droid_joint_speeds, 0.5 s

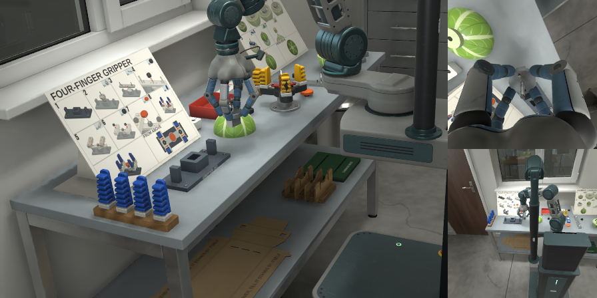R joints 12 -71 14 102 0 64 -43, 416 283 122, 0 0 -100, -20 98 0, 45, tips 0 -32 156, 32 0 157, 0 32 157, -33 0 157. Torso joints 459. Base. Camera -386 1677 706, 47 -79 -40, -87 -48 -9

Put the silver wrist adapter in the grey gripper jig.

[-0.36, 0.29, 0.58, -0.80, 0.00, 0.22, -0.35, 0.81, 0.000, 0.000, 0.000, 0.000, 0.000, 0.000, 0.000, 0.000, 0.000, 0.000, 0.000, 0.000, 0.002, 0.000, 0.000, 0.000]
